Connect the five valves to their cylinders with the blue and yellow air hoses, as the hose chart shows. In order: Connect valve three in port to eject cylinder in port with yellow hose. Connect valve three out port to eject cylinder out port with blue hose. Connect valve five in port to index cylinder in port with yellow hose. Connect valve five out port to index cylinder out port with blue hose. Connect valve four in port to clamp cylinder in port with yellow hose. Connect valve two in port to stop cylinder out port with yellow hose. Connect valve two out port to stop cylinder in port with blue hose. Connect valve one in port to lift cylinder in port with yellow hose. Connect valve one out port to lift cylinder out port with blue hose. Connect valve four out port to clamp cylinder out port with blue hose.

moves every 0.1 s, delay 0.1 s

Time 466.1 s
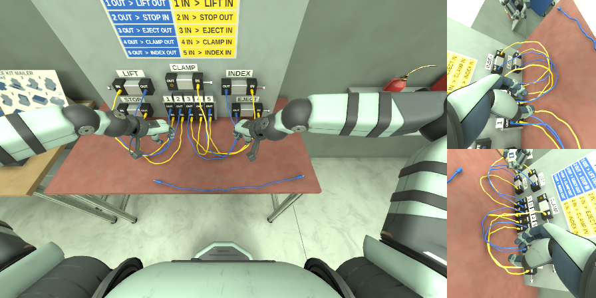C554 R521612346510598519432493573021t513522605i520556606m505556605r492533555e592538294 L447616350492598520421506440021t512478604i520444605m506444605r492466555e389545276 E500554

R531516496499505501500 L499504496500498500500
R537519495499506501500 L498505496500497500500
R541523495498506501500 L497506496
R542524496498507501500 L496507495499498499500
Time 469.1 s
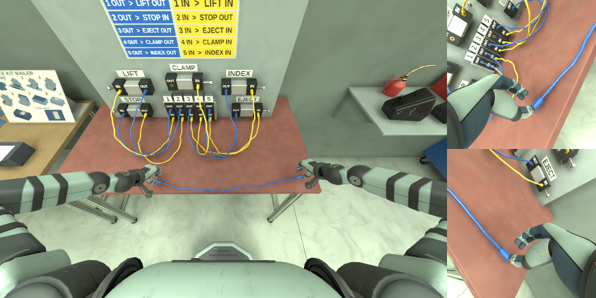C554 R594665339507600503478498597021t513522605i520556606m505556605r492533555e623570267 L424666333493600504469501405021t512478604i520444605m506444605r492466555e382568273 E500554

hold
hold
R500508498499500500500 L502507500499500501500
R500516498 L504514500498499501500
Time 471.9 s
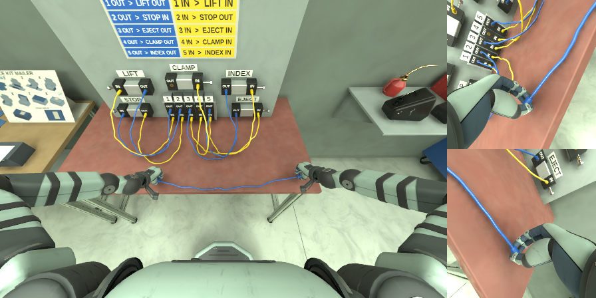C554 R593671338513599504478499598009t512526605i520547605m505547605r492534552e621572271 L425671333486599504470500405009t512473605i519451605m506452605r492466551e385569279 E500554

Ri499495498r500500498
Rr500500498 Lr500500498
hold
R500500498r500501498 L500500498
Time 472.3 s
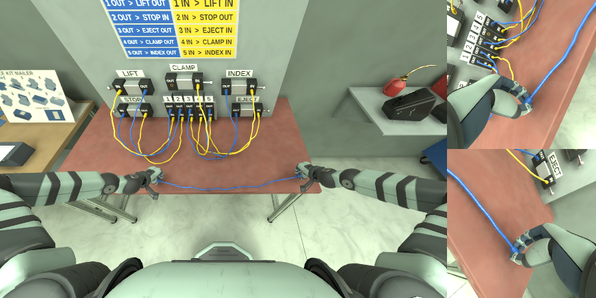C554 R594671339513599504478499598009t512526605i520548605m505547605r492534550e621572271 L426671333486599504470500405009t512473605i520452605m506452605r492466549e386569279 E500554

Lr500499499
L500500498
hold
Rt500513496r500501499
Lr500499499
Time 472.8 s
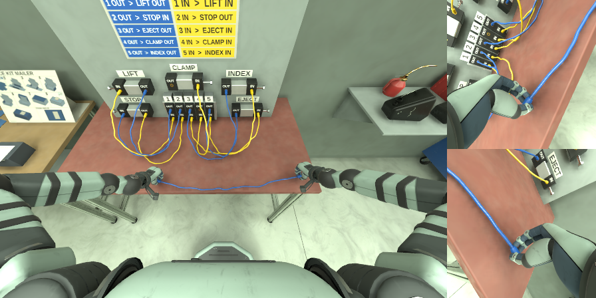C554 R594671339513599504478499598009t512526605i520548605m505547606r492535548e621572271 L426672333486599504470500405009t512473605i520452605m506452605r492465548e386569279 E500554

R498495498501500498500t501517495i499493498m499491496 L501495499501500502500t503478491i498510496m499511494
R496488498501500494500t501518494i498493497m499491495r499501499 L503488498502500505500t503476491m499512494
R494480497502500490500 L505481497503500509500i498511496
R492473497503500487500i498492497m500490495 L508474496503500513500e505490508
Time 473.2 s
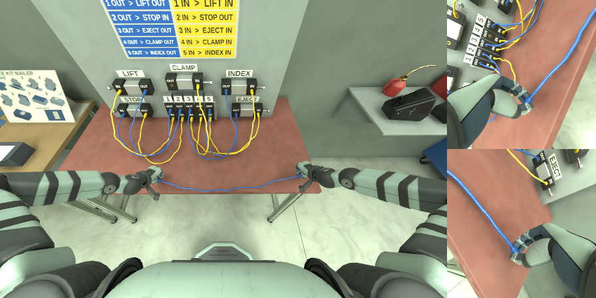C554 R593667338520598505478499598009t512526605i520547605m505547605r491536547e621571271 L426668332481598506470500405008t512473605i520452605m506452605r492464547e386568279 E500554

R489469497504499485500 L511468496504501515500e510485513
R485464497504497484500t501519493e495488509 L512464495505502516500
R482462495504494486500t501521492i499491496m499489494 L514460496505506514500
R478461494504489490500t501523491i499490496 L516457497504511511500
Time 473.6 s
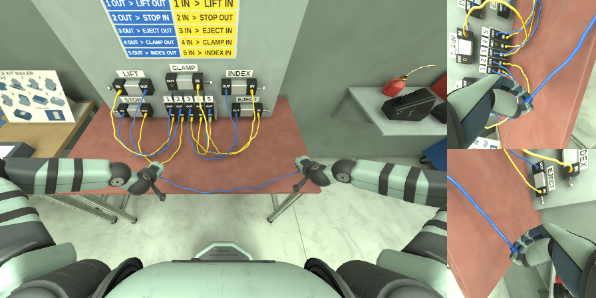C554 R587651337542590513473499596008t512526605i520547605m506547605r491536546e620564272 L432651331459590515465500406008t512472605i520452605m506452605r492464547e391559286 E500554

R475464493502485495500t502524491i498490496m498488494 L516459496502514507500
R474469492501484499500t501521492i498492497m498489494 L515464496500515503500
R474473493500483501500t501518494i498494498m499490495 L515469496499515500500
R474475493500483502500m499490495 L514471497499515499500
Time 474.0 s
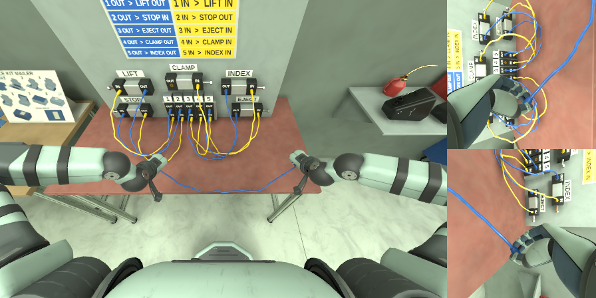C554 R577638335542588524454498589008t511526605i520547605m506547605r491536546e620560270 L438637331458587525448499415008t512472605i520452605m506452605r492464547e392551284 E500554

R475477493500483502500 L514472497499516499500
R476478494500483502500 L514474497499516500500
R476479493500483502500 L514475496499516500500e490501483
R476481492500483503500 L515477495499516499500e491501484
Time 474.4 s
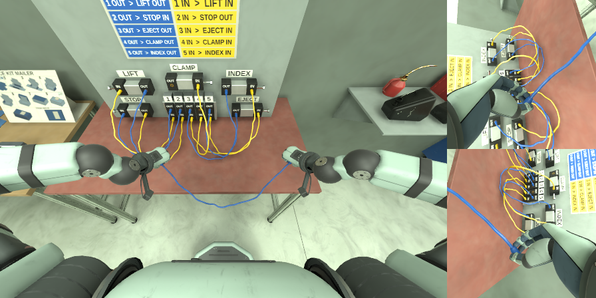C554 R565628333532588534432496573008t511526605i519547605m505547605r491536546e622558266 L444624330465588533429498430008t512472605i520452605m506452605r492464547e387547275 E500554

R476482492500483503500 L514478495499515499500e493499487
R475483491500482502500 L514478495499516499500e497497490
R476485491500482502500 L514480495499516499500i498510496m498513493
R476486491500483502500 L514481495499516499500
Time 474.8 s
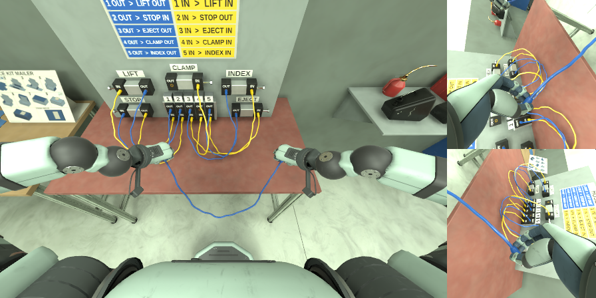C554 R554620330519589541415494552008t511526605i519547605m504547605r491536546e623556263 L451615328476589539413499450008t512472605i520452605m506452605r492464547e384547269 E500554

R476486491500483502500 L514482494499515499500
R475486491500483503500 L514482494499515499500
R477487491500484503500 L514483494499515499500
R479488491500485502500 L513484495499514499500
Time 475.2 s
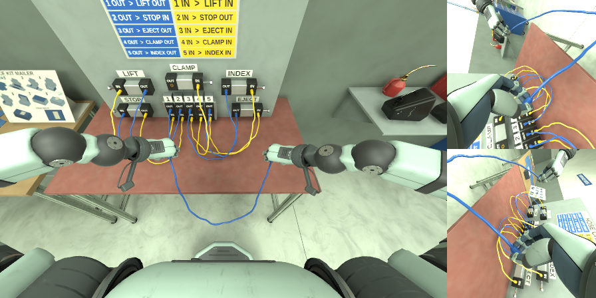C554 R543614327504590544405490528008t511526605i519547605m504547605r491536546e622554265 L458607326487590542404499472008t512473605i520452605m506452605r492464547e383546266 E500554

R482490493500487501500e496496508 L510486495499512500500
R487492495500490501500 L508490496500509500500
R492495496500494501500 L505493498500505499500
L502497498
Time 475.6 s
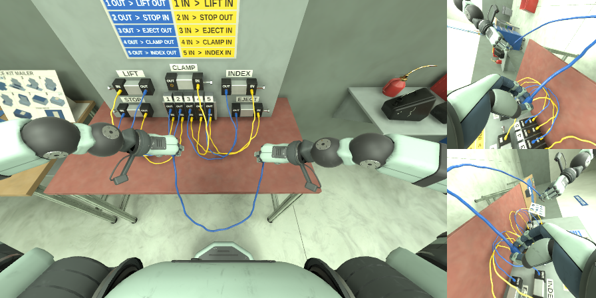C554 R535610324495590544401489511008t511526605i519547605m504547605r491536546e620552267 L462602325495590543401500488008t512473605i520452605m506452605r492464547e384543266 E500554

hold
L500500498500500500500
hold
B503502500
B510507500
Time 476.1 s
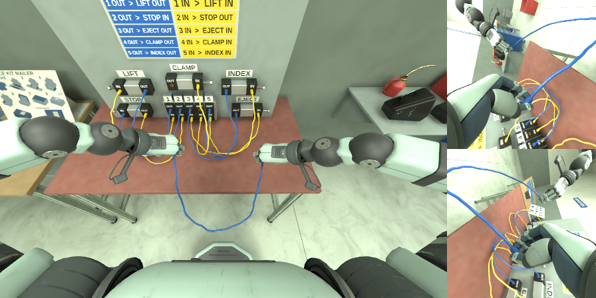C554 R535610324494589544401489510008t511526605i519547605m504547605r491536546e620551268 L463601325495590543401500489008t512473605i520452605m506452605r492464547e384543266 E500554

L499500501 B520514500
B530520500
B539526500
B545530500
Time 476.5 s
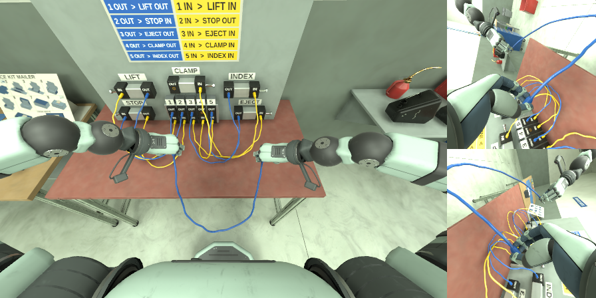C554 R534610325494589545401488510008t511526605i519547605m504547605r491536546e619551270 L462601326495590544401500489008t512473605i520452605m506452605r492464547e383543268 E500554

B549533499
B550534499
B548532500
B545530500
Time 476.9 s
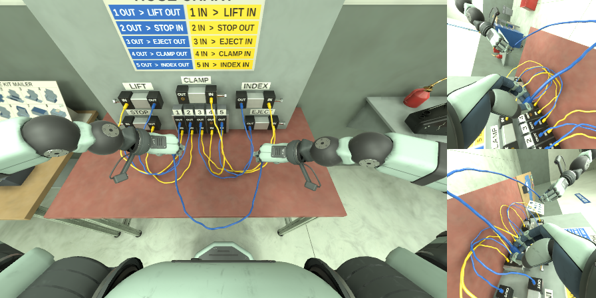C554 R535610324494590544401489510008t511526605i519547605m504547605r491536546e619551270 L463602325495590543401500489008t512473605i520452605m506452605r492464547e383543268 E500554

B539526500
B531521500
B521514500
B511507500
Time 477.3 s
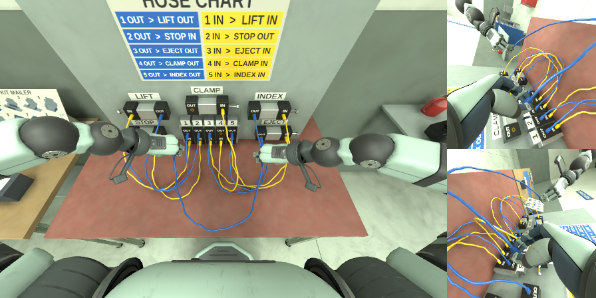C555 R535610323495590544401489510008t511526605i519547605m504547605r491536546e621551266 L463602324496590543401500489008t512473605i520452605m506452605r492464547e385543264 E500554

hold
hold
hold
hold
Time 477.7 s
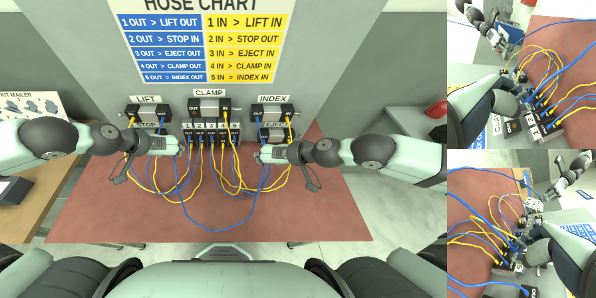C554 R535610324494589545401488510008t511526605i519547605m504547605r491536546e620551268 L463601324495590543401500489008t512473605i520452605m506452605r492464547e383543266 E500554

hold
hold
Li499509496m498514492
hold
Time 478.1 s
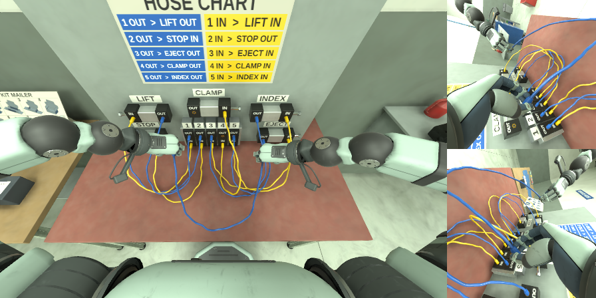C554 R535610324494590544401489510008t511526605i519547605m504547605r491536546e620551267 L463602325495590543401500489008t512473605i520452605m506452605r492464547e384543266 E500554

hold
Li498507497m497514492
Rt500517494m500489494
hold
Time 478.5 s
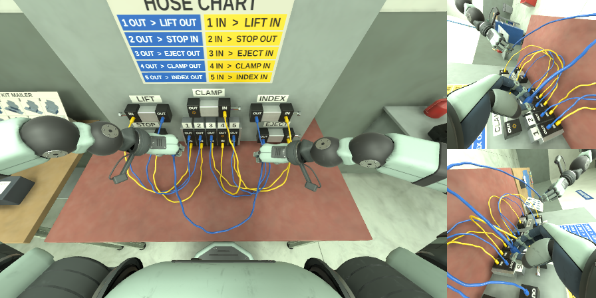C554 R535610324494589544401489510008t511526605i519547605m504547605r491536546e620551268 L463601325495590543401500489008t513473605i521452605m506453605r492464547e384543266 E500554

Li498509497m501510495
R500507501500499500500 L501499501500501500500
R499517504500498500500 L503499505500502500500
R498526509500497500500 L504500509500503500500m499512494
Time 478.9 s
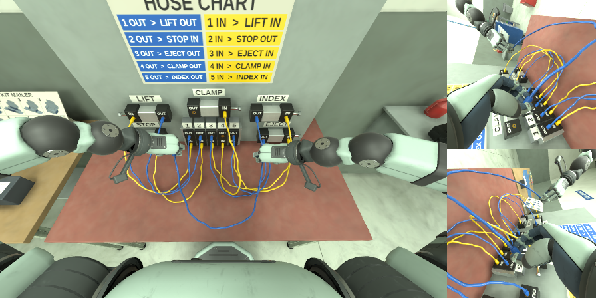C554 R535613325494589544401489509008t511526605i519547605m505547605r491536546e620552270 L463601326496590543401500490008t513472605i520451605m506453605r492464547e385543268 E500554

R498531512500496500500 L505500511500504500500
R497534512500495501500 L505500512500504500500
R497534511501496501500 L505500512501504500500
R493532512501496500500t502519493i499493497 L505500511500504500500
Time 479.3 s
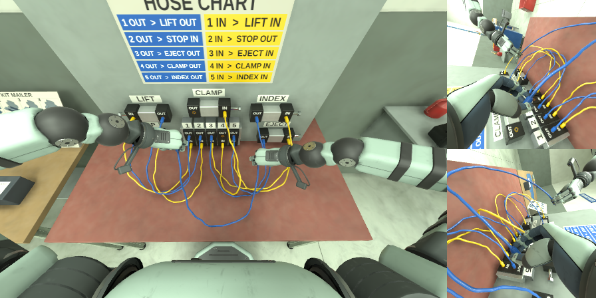C554 R534627330491590543401488503008t511526605i519547605m505547605r491536546e616557277 L465602331498590543400500495008t513472605i520451605m505453605r492464547e388541271 E500554

R487528513500496500500t501518494i499494497 L506500512500503500500t501477491
R479522514 L505501513500503500500
R472515514500499500500i499494498 L505501513
R468509514t502519494i499493498e472509528 L505501512
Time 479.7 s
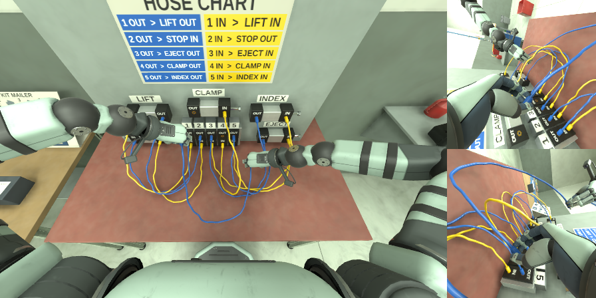C554 R528638336489590543401488499008t511526605i520547605m505547605r491536546e609560287 L467602336500590543400500500008t513472605i520451605m505453605r492464547e390540275 E500554

R466506513m499488494e473510525 L504501511
R467505513t504521493i498493497m499490496e470507524 L504502512
R468505514m499491496e469505522 L505504515499500500500
R472509519497500500500t503519494e468509520 L504509518496500500500
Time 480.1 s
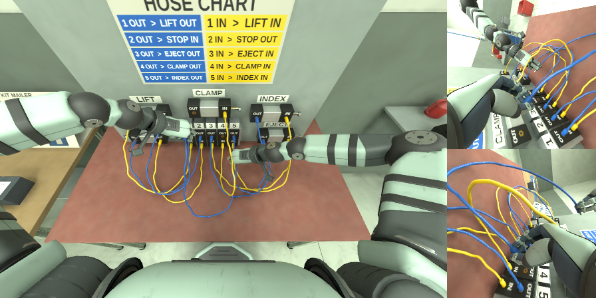C554 R514642343489590543401489498008t511526605i520547605m506547605r491536546e597564298 L470604342500590543400500500008t513472605i520451605m505453605r492464547e394539280 E500554

R477512524492500500500 L503513522493500500500t500477491
R484514528490500500500t503519493 L502515526491500500500
R491512530489500500500t503522492i499491497m499489495 L501515529489500499500
R497508527490500501500t503524491i499490496m499488494 L501510526490500500500
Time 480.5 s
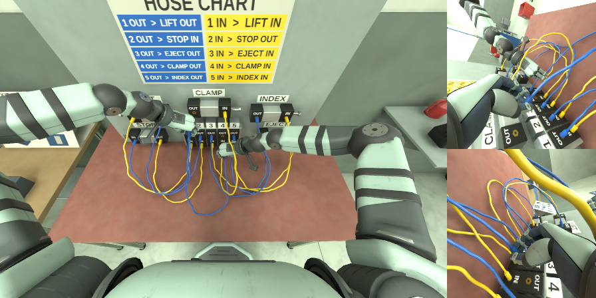C554 R503648355489594532401489499008t512526605i519547605m505547606r491536546e580569307 L471610353500595532400500501008t512472605i520451605m505452605r492464547e405541292 E500554

R500502521493500501500t503525490i498489496 L501503521493500500500
R501498511 L501499512
R500498502i498490496
Rt502518494i499492497m499491496
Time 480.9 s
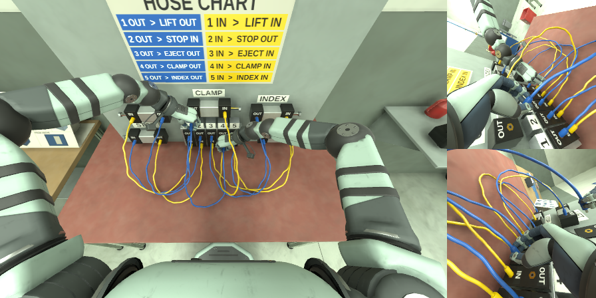C555 R502650362488597523401488500008t512527605i519547605m505547606r491536546e575570308 L471612361500597523400500501008t512472605i520451605m505452605r492464547e410542296 E500554

hold
hold
R501500500m500490495
hold
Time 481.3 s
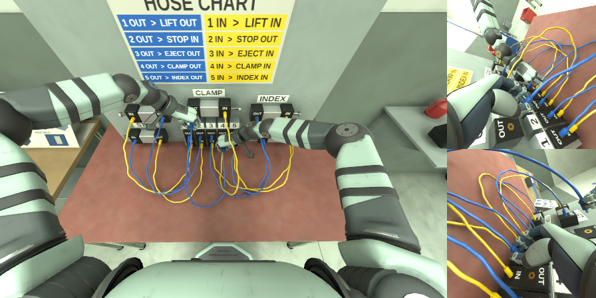C554 R502649363488597523401488500008t512526605i520547605m504547606r491536546e575570309 L471612361501597523400500501008t512472605i520451605m505452605r492464547e410542296 E500554

hold
hold
hold
hold
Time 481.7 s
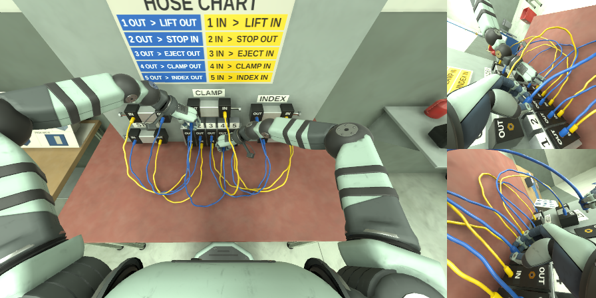C554 R502650363488597523401488500008t512526605i520547605m505547606r491536546e575571309 L471612361500597523400500501008t512472605i520451605m505452605r492464547e410542296 E500554

L501499499499500500500
hold
hold
hold
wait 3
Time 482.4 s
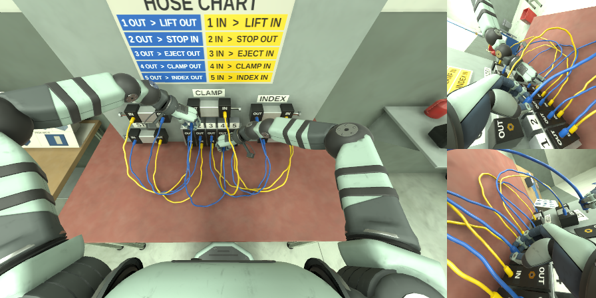C554 R502650363488597523401488500008t512526605i520547605m505547606r491536546e575571309 L471612361501597523400500501008t512472605i520451605m505452605r492464547e411542296 E500554

hold
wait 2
R500500507500499500500 L500500507499502500500
R500500515500498500500 L500500516498504500500
R500501518500497500500 L500501521497505500500
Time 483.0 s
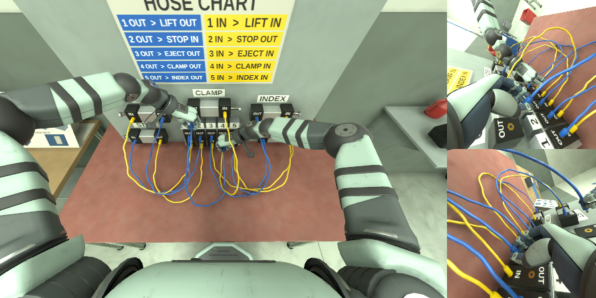C554 R502650364488596523401488500008t512526605i520547605m505547606r491536546e573571310 L471612363501598522400500502008t512472605i520451605m505452605r492464547e412542298 E500554

R500501519500497500500t503520493i498491496 L500502521497505500500
R500500517 L500501517
R500499512 L501499513500502500500
R500498506t503519494i498492497 L501499506
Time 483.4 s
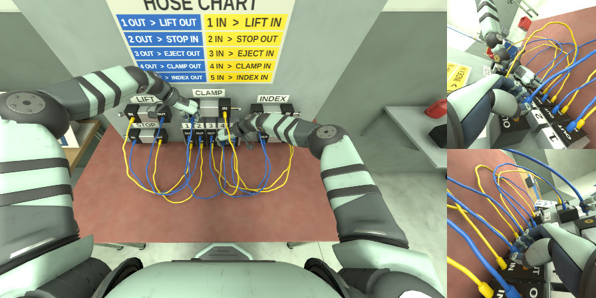C555 R502650372487597522401488496008t512526605i520547605m505547606r491536546e565574310 L471613371502598518400501508008t512472605i520451605m505452605r492464547e421545303 E500554

R500499502 L501500501
L501500500
hold
hold
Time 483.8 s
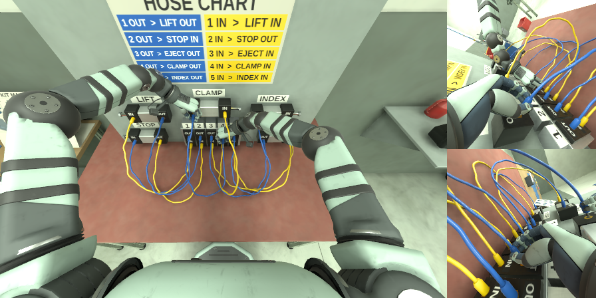C554 R502650375487597523401488496008t512526605i520548605m505547606r491536546e563575311 L471613374503598518400501510008t512472605i520451605m505452605r492464547e424546305 E500554

hold
R500499498
hold
R500498497 L500498497
hold
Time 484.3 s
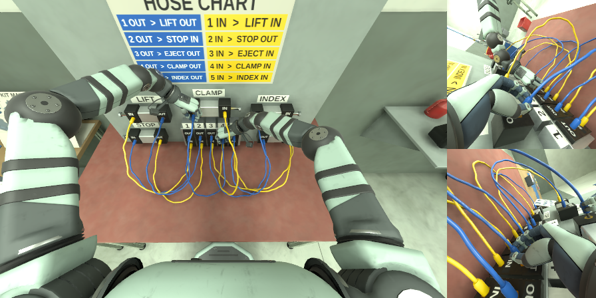C554 R502650375487597523401488496008t512527605i520548605m505547606r491536546e563575311 L471613374502598518400501510008t512472605i520451605m505452605r492464547e424546305 E500554

hold
hold
hold
hold
R501499498
L501499498
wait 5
R500500499500498500500 L501500499
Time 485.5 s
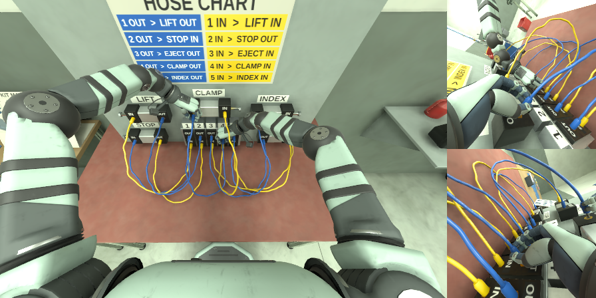C554 R502650375487597523401488496008t512526605i520548605m505547606r491536546e563575311 L471613374502598518400501510008t512472605i520451605m505452605r492464547e424546305 E500554

R500500500501497500500 L501501500
R499501500 L501501500
R499501501 L502501500
R500500501 L502500500
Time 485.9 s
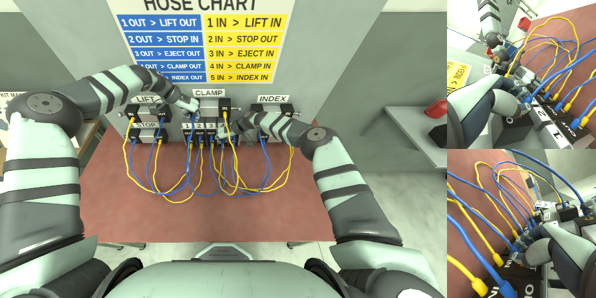C554 R501651375487596523401488494008t512526605i520548605m505547606r491536546e562576311 L472613375502598518400501509008t512472605i520451605m505452605r492464547e424546305 E500554

R501498501i498490496m500491495 L501499501
hold
hold
hold
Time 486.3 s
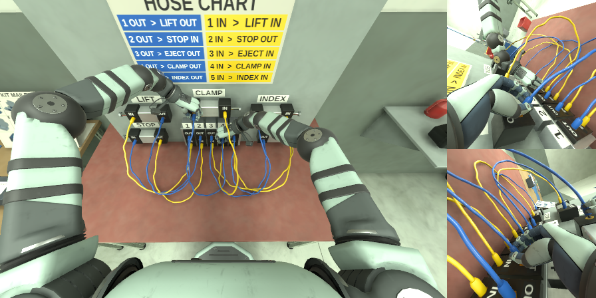C554 R501651376487596523401488493008t513526605i520547605m506547606r491536546e560577311 L472613375502598518400501510008t512472605i520451605m505452605r492464547e426547306 E500554

Rm499492496
hold
hold
R501498499501499500500t502521492i497489495m498491496 L500498499502500500500t502473488i498510496m499514492
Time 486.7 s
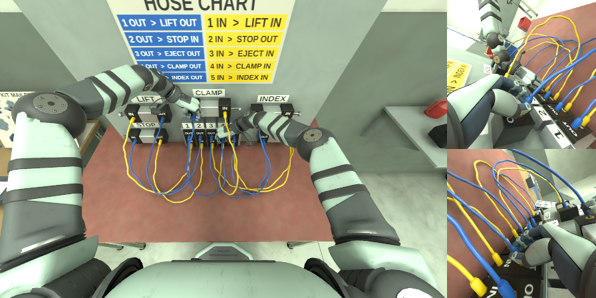C554 R501651376487596523401488494008t513526605i520547605m506547605r491536546e560577311 L472614376502598518400501509008t512472605i520451605m505452605r492464547e426547306 E500554

R501496500503499500500t502523491 L500497500503501500500t503471487i498511496m499515492
R502496501503499500500t502525490i497488495m498489495 L500496501503501500500t503471486i498512495m499515491
R502496502503500500500t502527488i497486494m499487493 L500496502
R502497504503500500500t503529487i497484493m499485492 L500497503503500500500t502471486
